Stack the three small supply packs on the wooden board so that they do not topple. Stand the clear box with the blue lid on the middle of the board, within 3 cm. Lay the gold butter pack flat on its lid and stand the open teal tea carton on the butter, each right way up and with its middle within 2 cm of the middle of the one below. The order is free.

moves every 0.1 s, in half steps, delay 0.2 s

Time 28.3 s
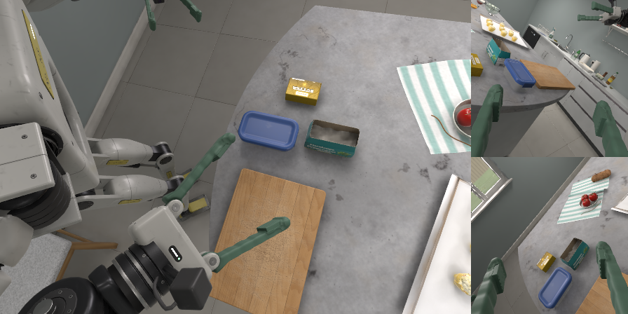C570 R495595273564543563549541423124e378562185 L438644400545513412420462454124e332658476

hold
R499492499 L500492500e497486506
R496474499501500499500e500488492 L500474500501500499500e495460511
R496454499e504478482 L500454500e490434513
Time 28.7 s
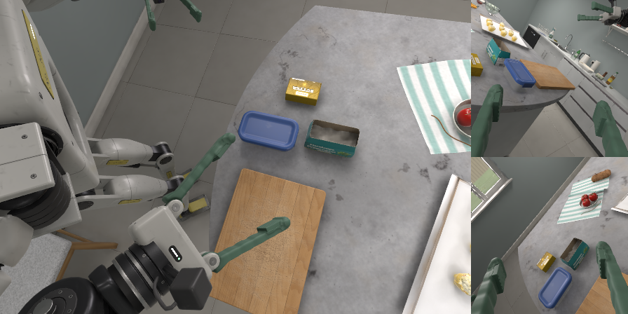C570 R495595273564543563549541423124e378562185 L438644400545513412420462454124e332658476

R497444497500500497500e511472477 L500444500500500497500e490424510
R500446497e515468476 L499444499e490426507
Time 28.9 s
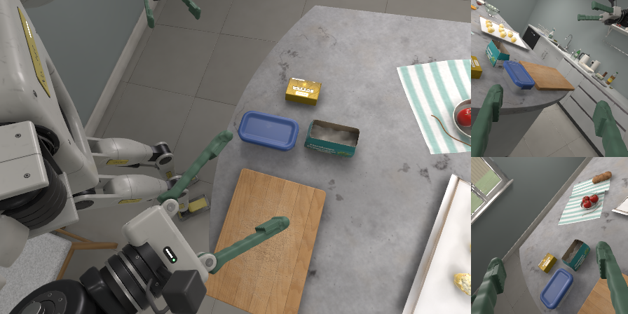C570 R494589273565541564549541423124e378559183 L438639400545513412419464453124e331650478

R500454500500500500500e519468477 L500454500e490432504
R501468501e525466477 L501468501e489438500
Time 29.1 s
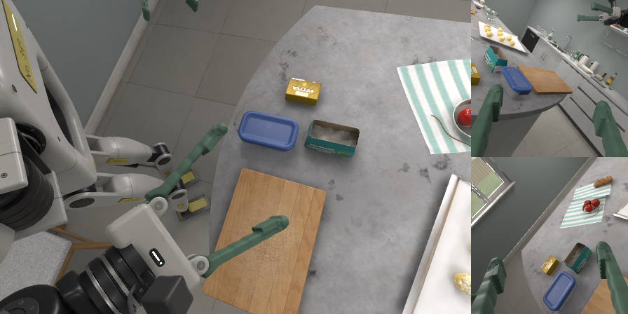C570 R494583273565541564550540423124e379556180 L438632400545512412419464454124e330642479

R504486504500500503500e532470475 L500488500500500503500e487444493
R507502504499500504500e528482485 L500504500499500504500e491468497
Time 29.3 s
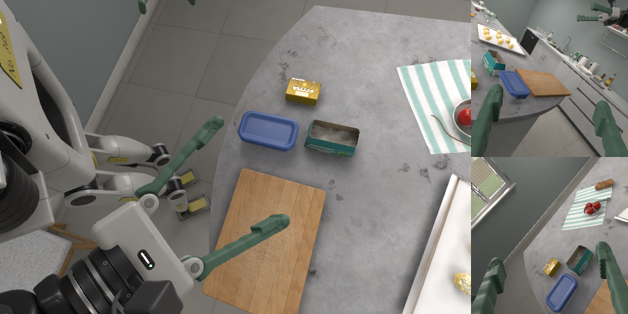C570 R494579273565541564550541423124e381553178 L438628400545512412419464454124e330636479

L500510500
R501506501
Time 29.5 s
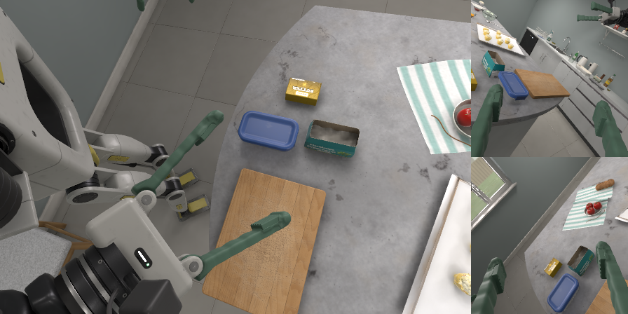C570 R494578273564542564549541423124e385550176 L438628400545512411419463454124e329631478

hold
hold
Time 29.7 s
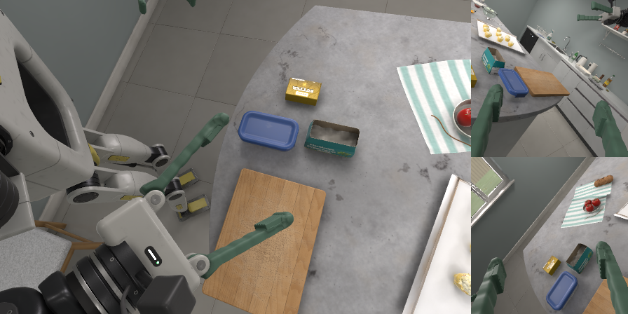C570 R495580273564543564549541423124e385551176 L438629400545512411420462454124e328632479

R503510503504502504500
R511524508510504513500
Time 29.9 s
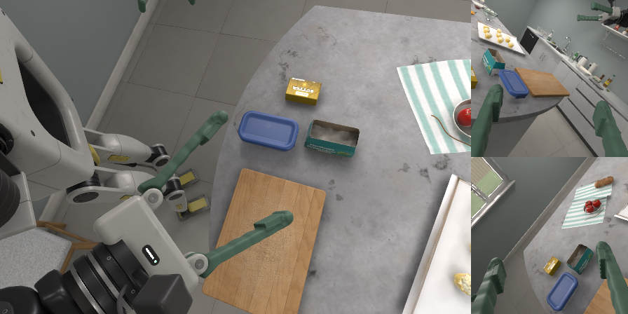C570 R494579273564543564549541423124e385550176 L438629401545512412420462454124e328631479

R520542519516504521500
R522552529519504527500
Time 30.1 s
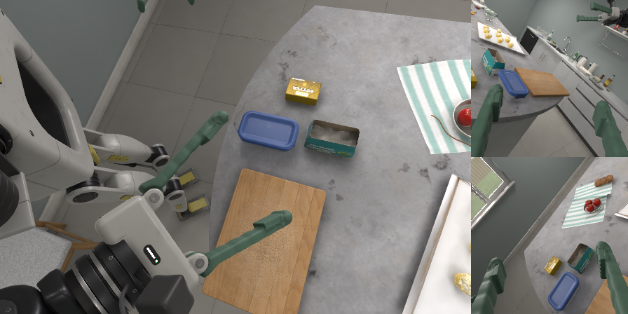C570 R495582274563543564546546424124e387551176 L438629400545513412420462454124e328631479

R519562538520504531500
R516566544519504532500
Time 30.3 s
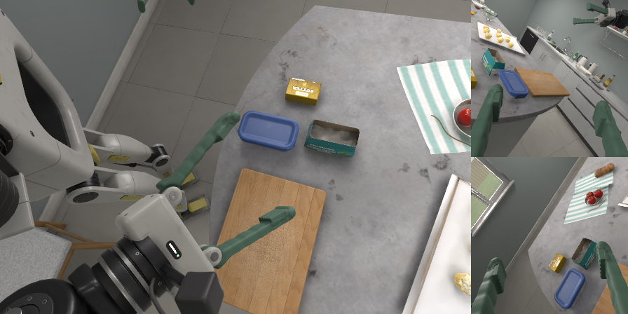C570 R498587277560545567540555427124e394552175 L438629400545513412420462454124e328632479

R514568549516502535500
R509572556513502535500
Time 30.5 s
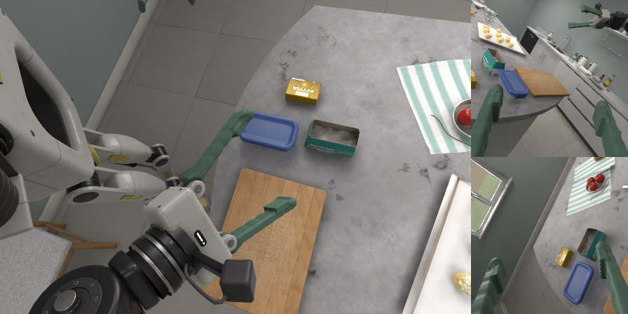C570 R499593281556546569534563430124e397553175 L438629400545513412420462454124e328631479

R504576562510502535500
R497576569509502537500
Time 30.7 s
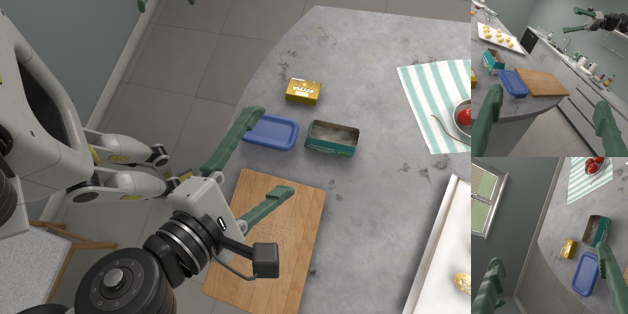C570 R501602288549550571522572434124e411557176 L438629400545513412420462454124e328631479

R491578572505500538500
R486580575501500537500
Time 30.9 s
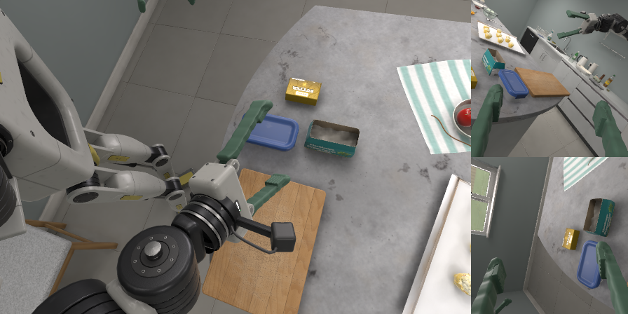C570 R501610295542553573512577437124e422562178 L438629400545513412420462454124e328631479

R480580578496500535500
R474578578493500535500
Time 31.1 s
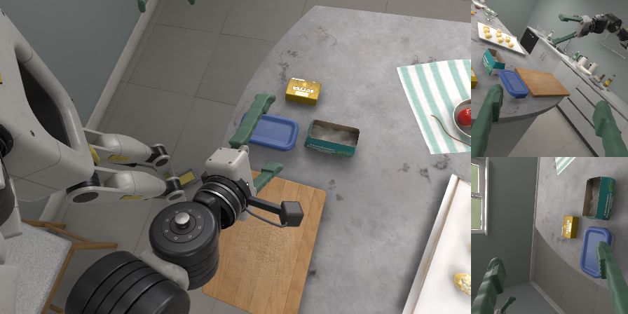C570 R500617301536557574504578438124e428566179 L438629400545513412420462454124e328631479

R469578575491498533500
R463578573486498531500e595586583
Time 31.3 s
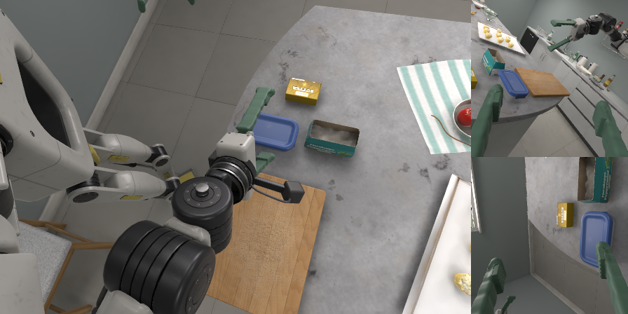C570 R497625309528562573494577437124e439576184 L438629400545513412420462454124e328631479

R457580570481500529500e592574595
R454580567478500526500
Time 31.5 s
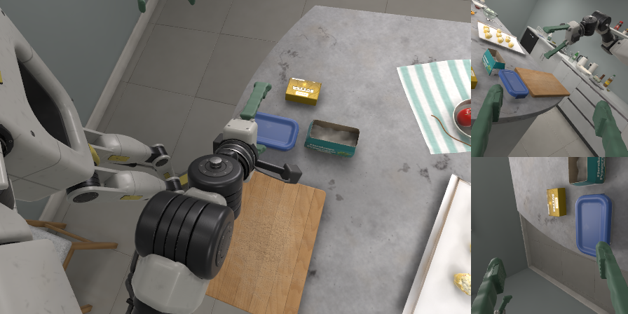C570 R493636319518569570483572433124e455591196 L438629400545513412420462454124e328631479

R451584559472498523500
R451580550468500519500e575524620
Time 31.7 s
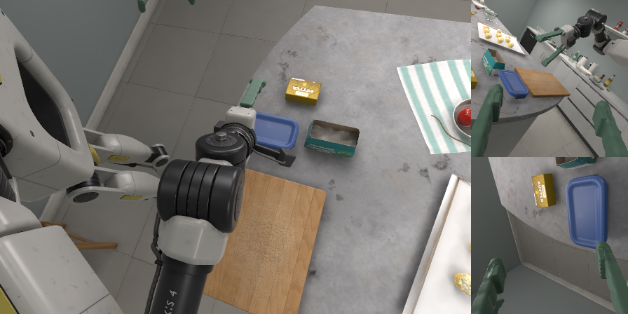C570 R489643325512574566477567429124e459594201 L438629400545513412420462454124e328631479

R454578542462500513500e571494619
R461572529460502506500e564478618
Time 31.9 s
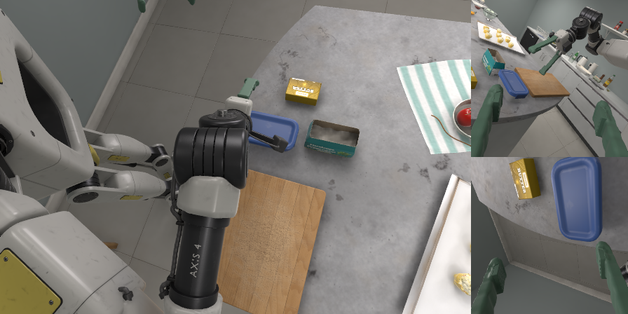C570 R483654332504583556472554421124e472602219 L438629400545513412420462454124e328631479

R471566516460502501500e554470614
R480558506460502495500e546462611
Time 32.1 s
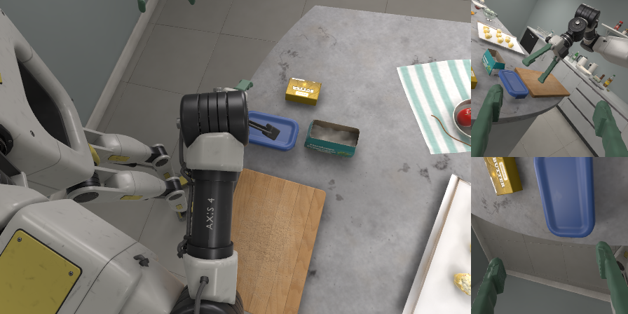C570 R479662336502590543470542414124e478600231 L438629400545512412420462454124e328631479

R494544497463504489500e537448608
R503538491466504484500e529436606
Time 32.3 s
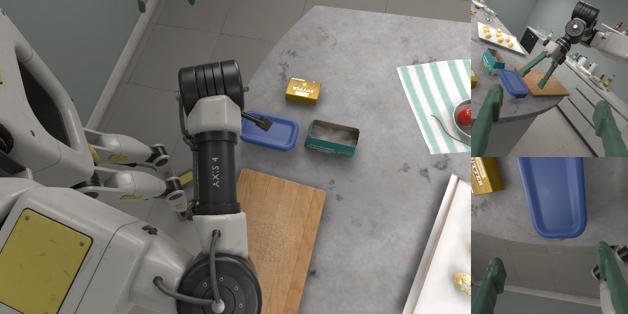C570 R476668336503595530470530409124e483596243 L438629400545512412420462454124e328632479

R515528487467504479500e520426606
R524516487468504475500e510418607
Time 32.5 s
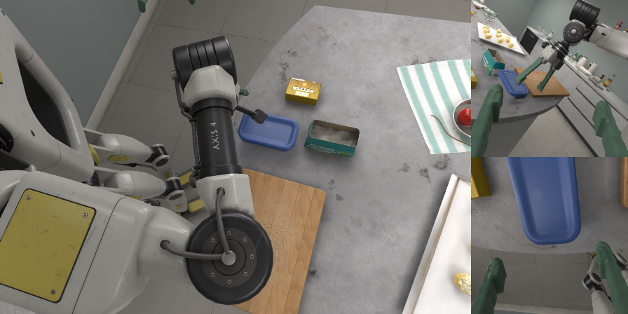C570 R477673335509598518470520407124e487590254 L438629400545512412420462454124e328632479

R532506484470504474500e503418606
R538498484474504472500e493422605
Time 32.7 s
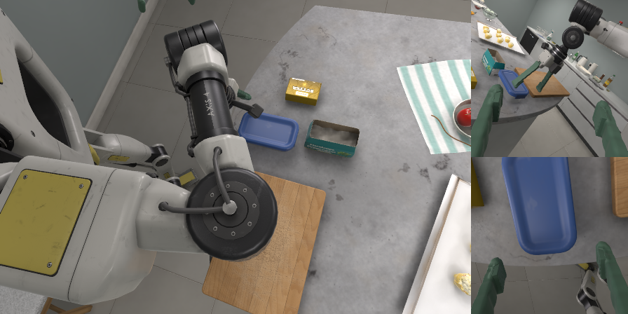C570 R479674334518598506470512405124e488581265 L438629400545512412420462454124e328631479

R544488487477504469500e485426602
R548476491480504466500e475426601
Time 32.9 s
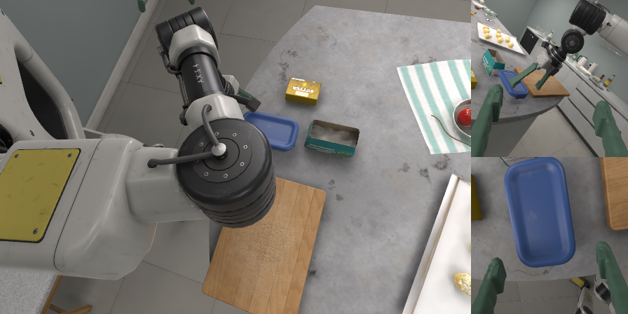C570 R483675332527596496469505405124e488573275 L438629400545512411420462454124e328632479

R549472492482502466500e469434595
R547470495484502468500e466442590
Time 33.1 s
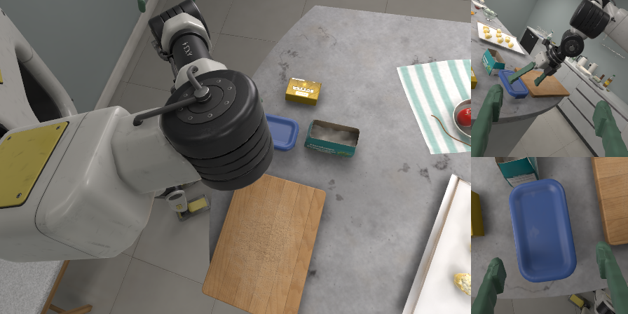C570 R488672331539591489468502405124e485565286 L438629400545512412420462454124e328631479

R538470498487502473500e466452576
R528474500491500480500e468460558
